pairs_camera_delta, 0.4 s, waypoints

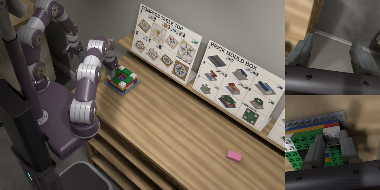R -192 -125 1935, -2 67 74, -75 -50 43, 31. L -396 -210 1938, -2 67 75, -85 -40 34, 70. Base. Camera 1448, 2 -66 -75

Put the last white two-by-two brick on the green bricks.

R: position x=+1 y=-5 z=-6 rotation rx=+0.0 ry=+0.1 rz=+0.0 | L: position x=+0 y=+0 z=+0 | base forward=+0 left=+0 turn_left=+0.0
